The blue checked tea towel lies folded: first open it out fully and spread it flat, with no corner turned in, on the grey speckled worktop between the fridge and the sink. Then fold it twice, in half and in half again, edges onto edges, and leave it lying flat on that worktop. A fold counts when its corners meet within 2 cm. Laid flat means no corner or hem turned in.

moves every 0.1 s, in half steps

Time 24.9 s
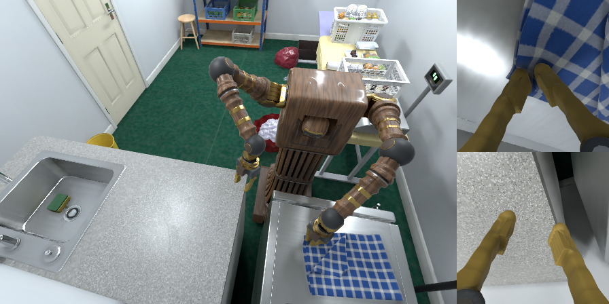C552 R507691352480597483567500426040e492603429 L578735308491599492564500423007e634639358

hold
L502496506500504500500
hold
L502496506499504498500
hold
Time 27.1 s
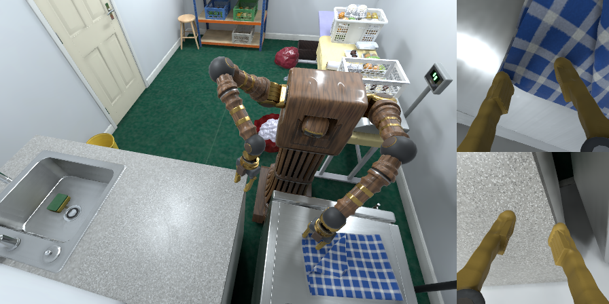C552 R507691352480597483567500426040e492603429 L578733308491599491567500426049e634637358

L502522506
L502516506
hold
hold
hold
L502502506
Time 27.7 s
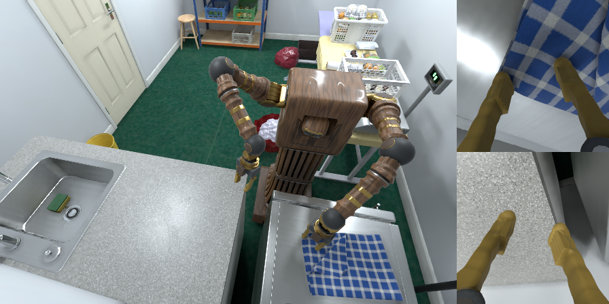C552 R507691352480597483567500426040e492603429 L578734307490599491567500426048e634639358

L502500506500500500492
L503498503
L505498503498502501490
L507498502498504499492
L507498502498504499490
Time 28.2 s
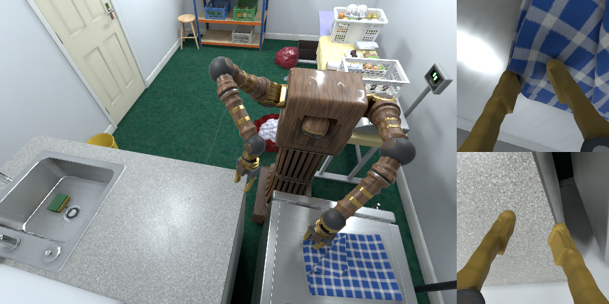C552 R507691352480597483567500426040e492604429 L579734307490599492567500426033e634638358

L506498500
L506498500500504500490
L508498500
L506498500498504501491
L506498500498504499500
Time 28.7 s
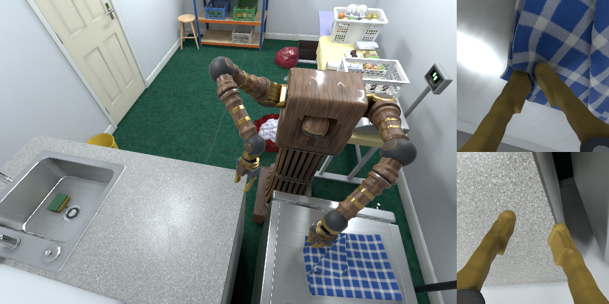C552 R507691352480597483567500426040e492603429 L580734306490599492565500424007e635639357

L506498500498504499495
hold
L503498503500504500500
L502498506500504500500
L502498506
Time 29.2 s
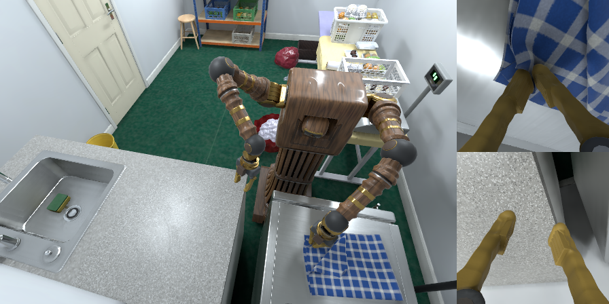C552 R507691352480597483567500426040e492603429 L580734306490599492563500422002e635639357

L502498506498502501500
hold
hold
hold
hold
L507478502
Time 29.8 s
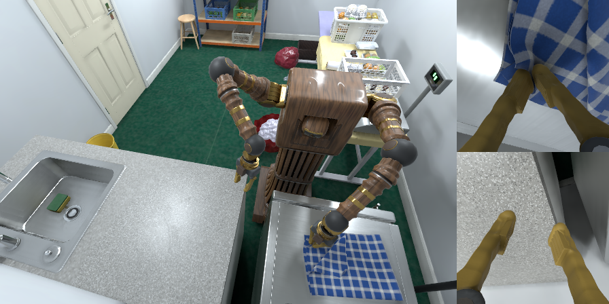C552 R507691352480597483567500426040e492603429 L580734306490599491562499422002e635639357

L513458500
L516442499
L516442499
L513458500
hold
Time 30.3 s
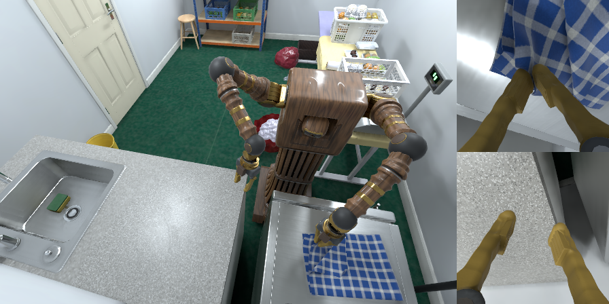C552 R507691352480597483567500426040e492603429 L583725304490599491562499422002e639633358

hold
hold
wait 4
L526470509e514516490
L552444511
L571422512
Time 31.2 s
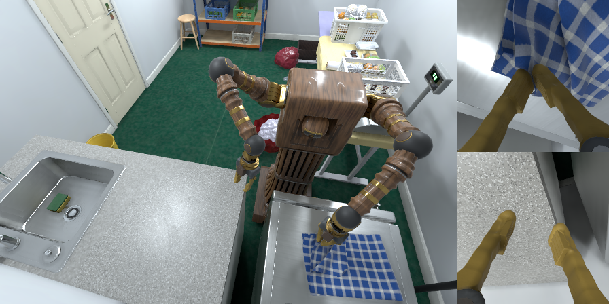C552 R507691352481597483567500426040e492604429 L585723305490599491562499422002e643629358

R507498502 L575418513
R535504485498500501500 L575416513
R571508466497500503500e553508415 L575416513
R600512452495500506500e575508397 L577416514
R611514447494500506500e586512392 L581418513
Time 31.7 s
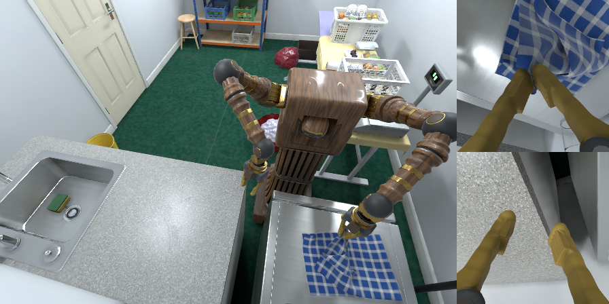C552 R514692348480596482567500426040e498602421 L600706306489599491562499422002e658615363

R611516447494500506500e592518397 L586426509495498497500
R611514447493498504500e593526402 L594436505486496496500
R613514446493498504500e595532406 L601442500482494495500
R615514446493498504500e596540412 L606444499480494496500
R613514446493500504500e598546416 L606444499480494496500
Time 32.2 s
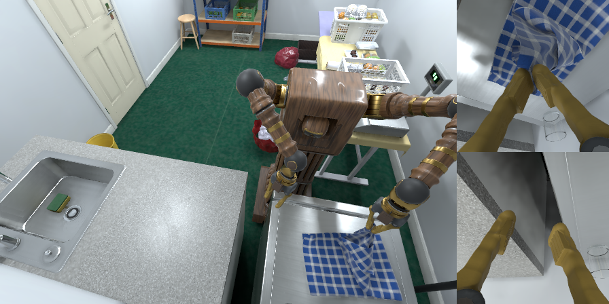C552 R537695336475594478567501426040e518603405 L619691307491598483564493423002e674604373

R613514446493498504500e597554422 L606446499477494494500
R613514446493498504500e597560426 L605446501477494494500
R610516449493498504500e596568431 L599448501479494494500e548494527
R597530455 L572462503486494496500
R581544463496500501500
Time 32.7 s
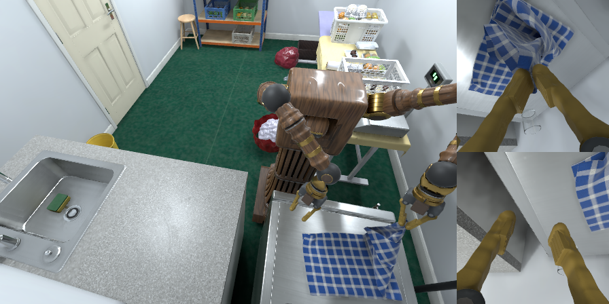C552 R561699324472592475567500426040e539610393 L640680306494594468566479428002e688598385

R567556467
R561560469
R561562469
R558558472
R540540481
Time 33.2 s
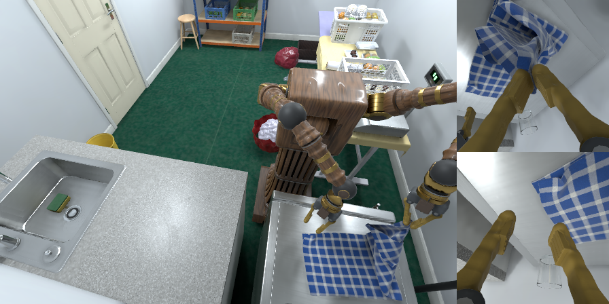C552 R577712316471592474567500426040e552624386 L644679306496594466567478429002e689598386

hold
R504504501
hold
hold
hold
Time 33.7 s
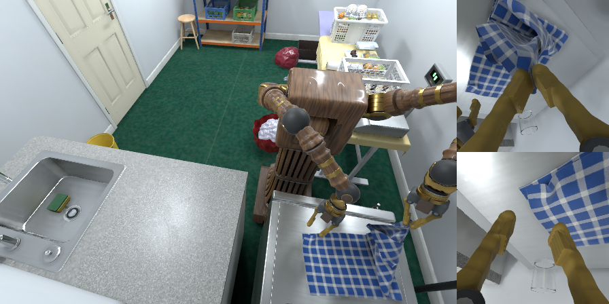C552 R579715314471592474567500426040e555627385 L643679306496594466567478429002e689598385

hold
L501498504
R499496502
hold
hold
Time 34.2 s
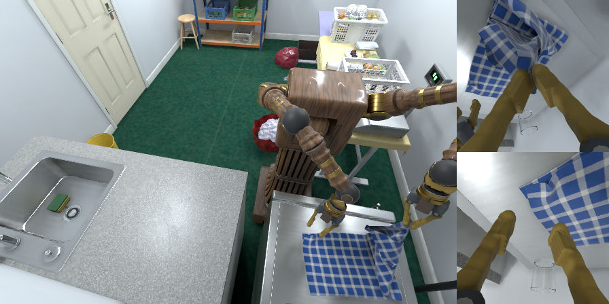C552 R579715314471592474567500426040e555627385 L643679306496594466567478429002e689598385

hold
hold
hold
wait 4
R497526490492500509503e511564480
R494550481488500514500e515592473
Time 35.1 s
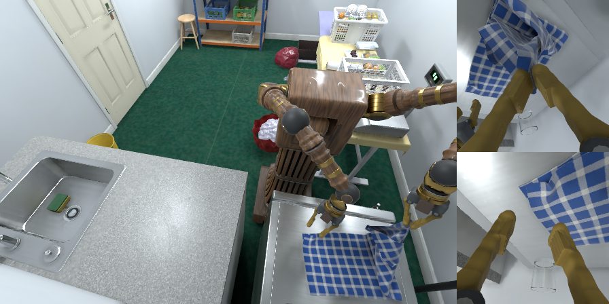C552 R579715314471592473567500426040e555628385 L643679306496594466567478429002e689598385

R495550483488500514500e499600471
Re477590474
Re463582476
Re460582479
Re465586481
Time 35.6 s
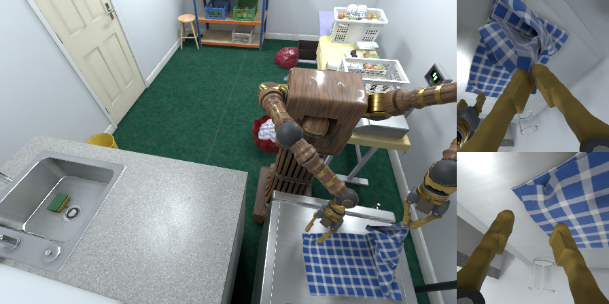C552 R578722311465588468567500426043e550641380 L643679306496594466567478429002e689598385

Re471586486
Re478584490
R495514497495500506500e500582494
R493540485489500512500e529584498 Le482516470
R492554481486500515500e544576499
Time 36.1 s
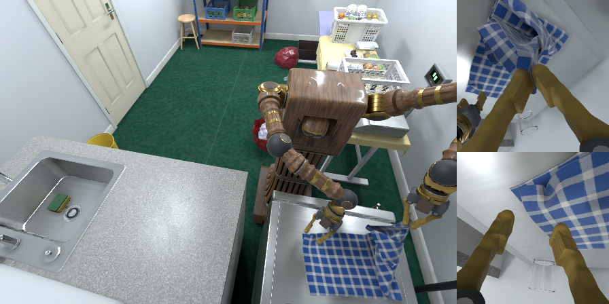C552 R578725309463587467567500426043e544654378 L643679306496594466567478429002e689598386

R496548489
R499536498494498506500
R499528502
R502520506
R502512506
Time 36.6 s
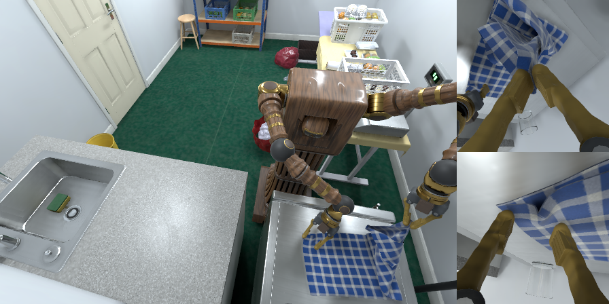C552 R577733307459583462567500426043e548660379 L643679306496594466567478429002e689598385

R500504506
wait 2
R500500506
R500498506499500498493
R499498504499502498500
R501498504499502498490
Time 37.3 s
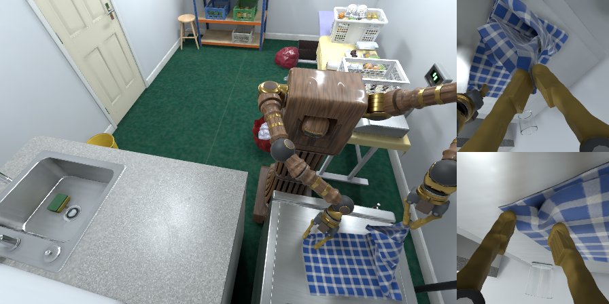C552 R577733307459583462568500426039e548660379 L643679306496594466567478429002e689598385

R503498503499504498490
R503498503499504498490
R503496503499504498492
R503496503498502499490
R503496503498502499491
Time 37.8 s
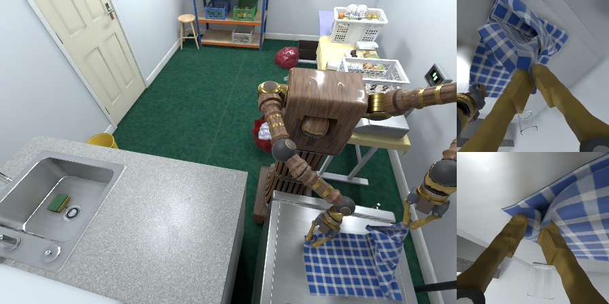C552 R578733306459583463566499424013e550660379 L643679306496594466567478429002e689598385

R503498503498502499494
R501498504498502499492
R501498504499502498500
R500496506499504498500
hold
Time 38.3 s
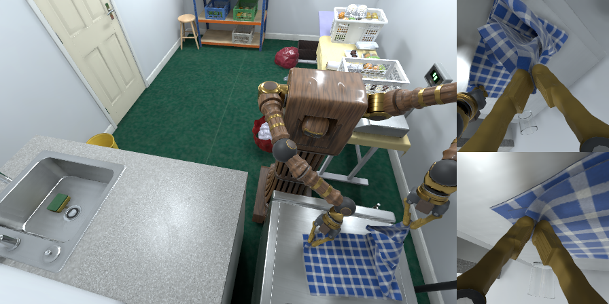C552 R578733306459583463564497423002e550661379 L643679306496594466567478429002e689598385

hold
hold
hold
R504478505498500501500
R509460501
R515444500
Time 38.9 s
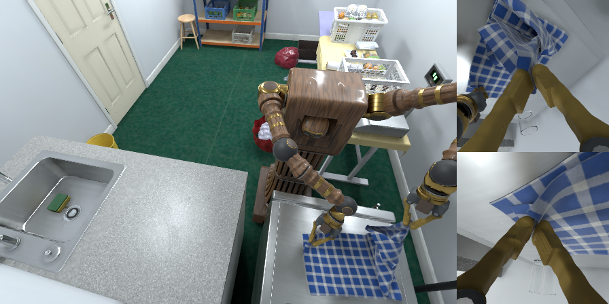C552 R579731305459583462564497423002e551659379 L643679306496594466567478429002e689598385

R515444502
R511458503
hold
hold
hold
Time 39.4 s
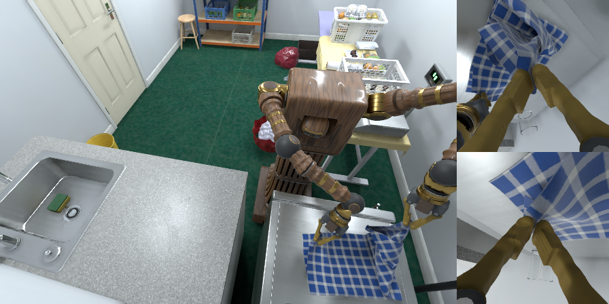C552 R581724305459583462563497423002e552655379 L643679306496594466567478429002e689598385

hold
hold
hold
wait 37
R487460525503496497500e474496497 L514472498497498509500
R471424542507490496500e433464500 L524446490495496516500
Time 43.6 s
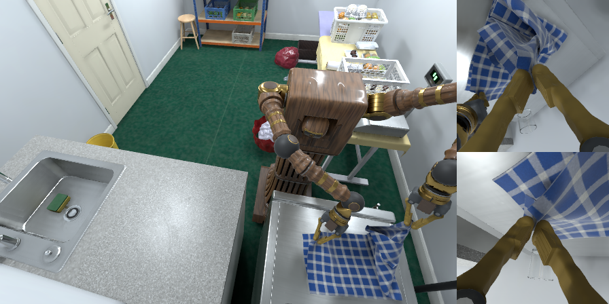C552 R580721306459583462565497424002e551654379 L644677305493594465568479430002e690598386

R461396556508486493500e408438505 L533426486492494523500
R459388563509486495500e412436512 L535420485493492525500
R457386565511486495500e418436519 L536420483492492528500
R457386565511486495500e424442524 L536420483492492528500
R457386565511486495500e427446529 L537420484492494528500
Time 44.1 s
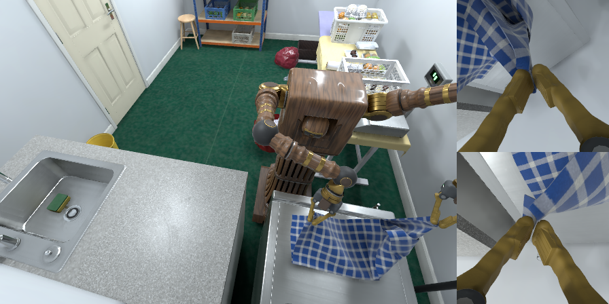C552 R572700317467587463572498430002e530637382 L651663301479590461574488434002e703602392

R459386565511486495500e432452531 L537418484494492527500
R459386565511486495500e437454534 L537420484494492527500
R457384565509486495500e442456537 L536420487491492526500
R452382561502490501500e448454541 L529416498488492522500
R444376555492494509500e455452545 L519410509482492518500
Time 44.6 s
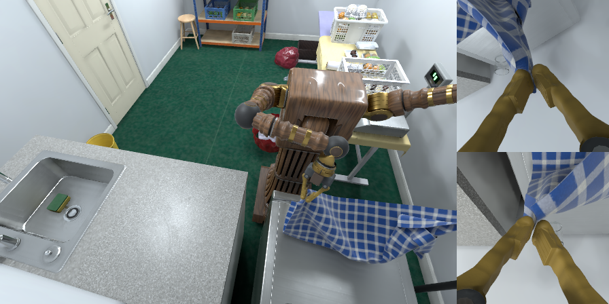C552 R562674330473589464579499438002e514624392 L658644298464581453579499439002e711606396

R440372550485496513500e460450548 L512408517479490515500
R439370548480496517500e463452551 L510408520479490513500
R439372548480498517500e470442559 L509408522479490513500
R439372548480498517500e474438566 L511408522479490515500e503504497
R439372548480498517500e476442570 L511406522479490515500e509516487
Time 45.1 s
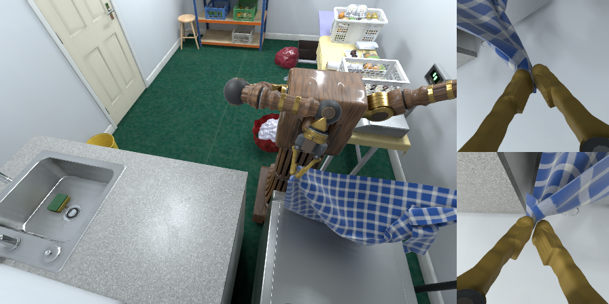C552 R550650338465581452580499440002e505610406 L660627300461570440583498444002e716606404

R439372548478498517500e479442575 L511406522479490515500e510522478
R439372546478498517500 L510408520479490513500e506520477
R439372546478498517500 L510408520479490513500e501516475
R439372548480498517500 L511408522479490515500e498514473
R437378549480498517500 L503412522479490515500e493510471
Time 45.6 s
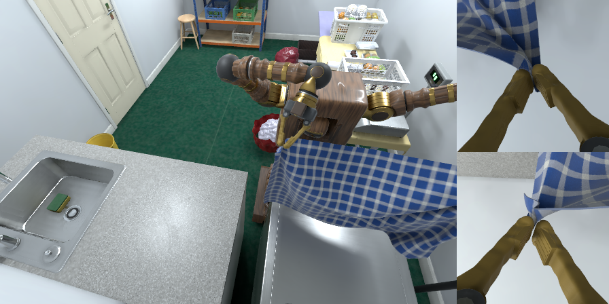C552 R537623348458568440581499442002e499600425 L662607304459556428587499450002e721611405

R422408553483502514500 L469436528483496512500e487508464
R405442559486506510500 L428466539488502508500e480504454
R390466563488510510500 L395488545491506505500e473500446
R385478562490510509500 L383496547493508504500e465498442
R386480564492510509500 L381498547493508504500e460490443
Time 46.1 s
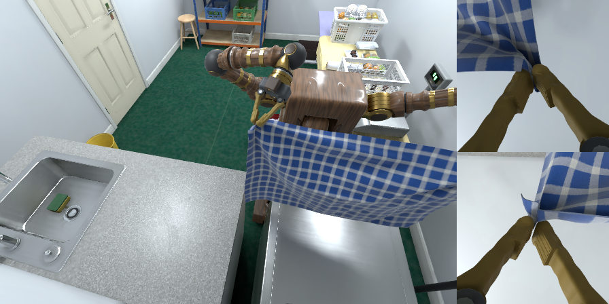C552 R517610359450557435579500439002e487603440 L647599311456547423587499450002e720614400

R388480566492510509500 L383498548494508506500e452478454
R388478566492510507500 L381498549494508506500e447464464
R386478566492510507500 L381498549493508504500e443458470
R386480566492510507500 L381498549493508504500
R386480564492512509500 L381498549493510504500
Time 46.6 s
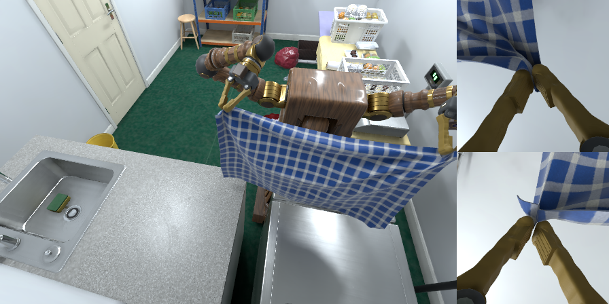C552 R492606372443550435575500434002e475615455 L622599320451542423584500446002e712607396

R386480564490512509500e466562531 L383498547493510504500
R386478564490512509500 L383498548495508504500
R388478566490510509500 L383498548495508504500e416458471
R388478566492510509500 L381498549494508506500e411460471
R388478566492510509500e480558517 L383498548494508506500e407464470
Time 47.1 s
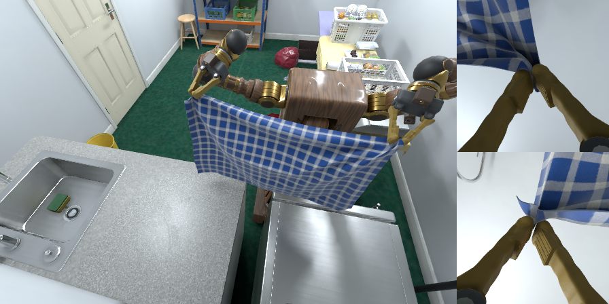C552 R466601386435542436570500429002e468629465 L595599330445537425581500441002e699597395

R386480566492512507500e483556514 L384498550494510506500e406466474
R387486575492514509500e486556515 L387498562494514506500e412472479
R388492585492516509500e489556518 L390498578494518506500e419478483
R392494592493518511500e491554517 L394498591494520506500e424482486
R393496596495518510500 L398498596494522506500e425484487
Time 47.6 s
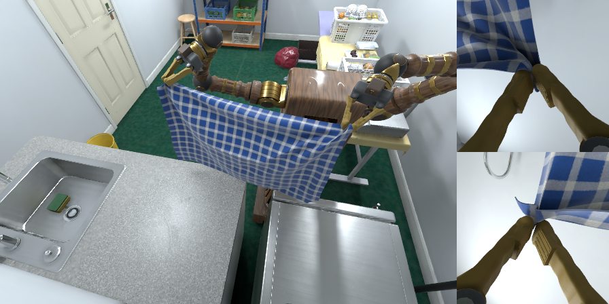C552 R444599400428535440564500423002e465643472 L573599342437531429575500434002e683589395

R393498594495518510500 L398498596494522506500e424486490
R391498594494520508500 L398498596496522507500e422490491
R391496594494520508500 L396496597496522507500e419492489
R391496596495518510500 L398498596494522508500e417494490
R393496594495518510500 L398498596494524506500e415496490
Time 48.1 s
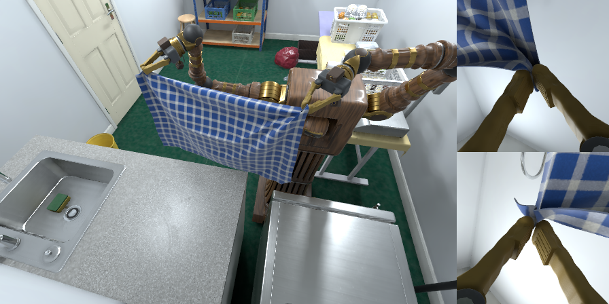C552 R419599421418528450552501415002e465654477 L549599363425525439563500422002e668584399

R393498594493518511500 L398498596494524506500e414500493
R393498594493518511500 L398498596494522506500e410504494
R391498596495520510500e504508511 L398496596494522508500e408510495
R391496596495520510500 L398498596494522508500e406512495
R398496590495518510500 L403498593496522507500e413516495
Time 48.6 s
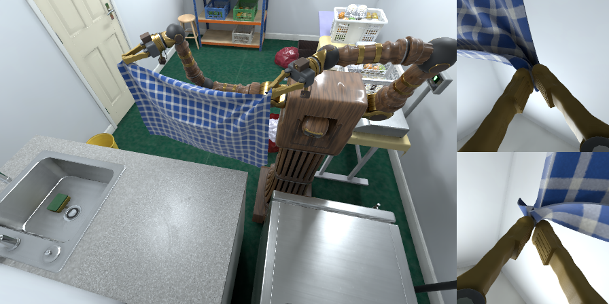C552 R395599440411521460541500409002e466658480 L527599383415519451550499413002e650582403

R430496565 L433498567497516505500e436516490
R465496536497508505500
L491496513
hold
hold
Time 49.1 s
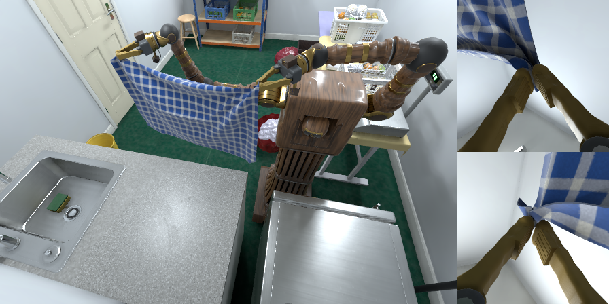C552 R389599446408517464537500407002e466659481 L520599389412517455545500411002e643583405

hold
hold
hold
R503496503
R503496503
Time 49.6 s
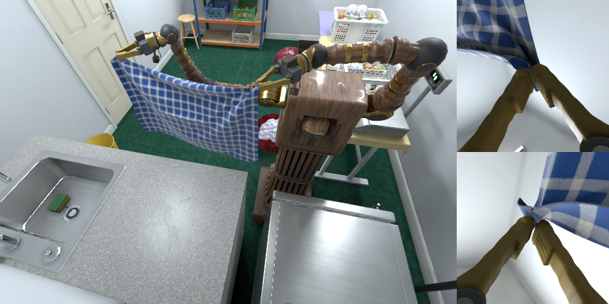C552 R389599446409518464537500407002e466659481 L520599389412518455545499411002e643583405

hold
hold
hold
hold
hold
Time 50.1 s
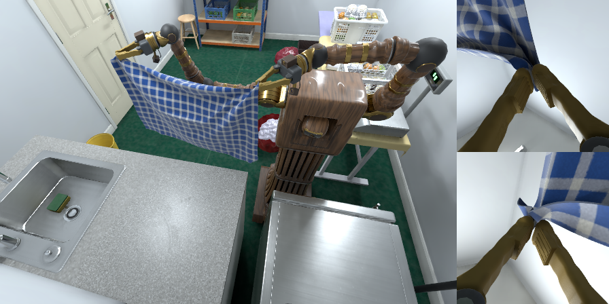C552 R389599446409518464537500407002e466659481 L520599389412518455545499411002e643583405

hold
hold
hold
hold
hold
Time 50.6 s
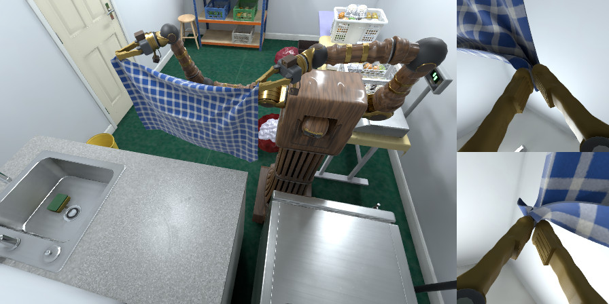C552 R389599446409517464537500407002e466659481 L520599389412517455545499411002e643583405

hold
hold
hold
hold
hold
hold
